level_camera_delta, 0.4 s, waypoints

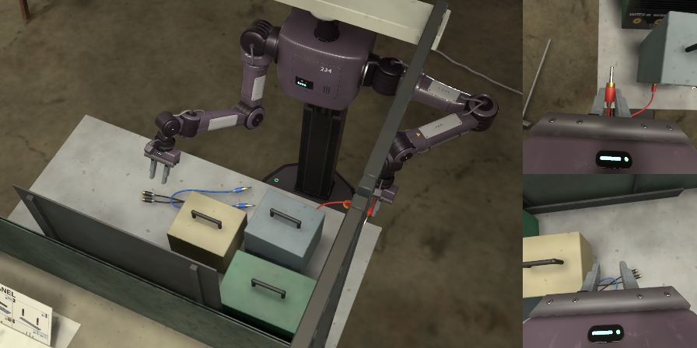R -342 1780 1104, -23 86 -45, -90 -1 43, 36. L 367 1766 970, -16 94 -31, -89 0 45, 17. Base. Camera 2046, 0 85 53, 100 0 0

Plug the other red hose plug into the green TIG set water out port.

R500500500 L500500500500500500484 B500500500
